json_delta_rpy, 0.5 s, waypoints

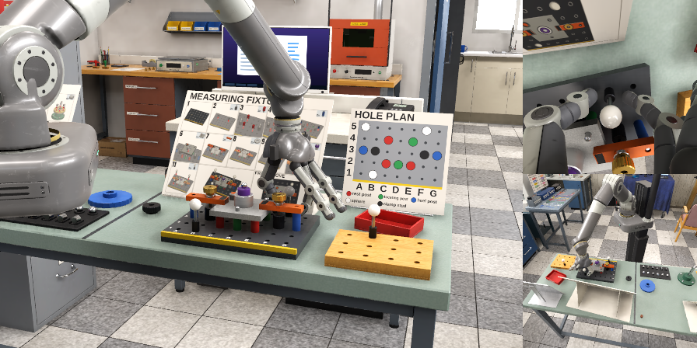R 562 340 26, 3 -2 -100, 70 -71 4, 36, tips 0 -31 176, 30 117 163, 0 28 178, -30 119 162. Base. Camera 237 -870 440, 20 94 -26, 98 -21 1

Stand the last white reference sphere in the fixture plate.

{"arm": {"position": {"x": 3.4, "y": -3.4, "z": 68.0}, "thumb": {"thumb_x": 0.0, "thumb_y": -0.9, "thumb_z": -0.1}, "index": {"index_x": 0.0, "index_y": 7.3, "index_z": -6.0}, "middle": {"middle_x": 0.0, "middle_y": 1.1, "middle_z": 0.0}, "ring": {"ring_x": 0.0, "ring_y": 6.0, "ring_z": -5.4}}}
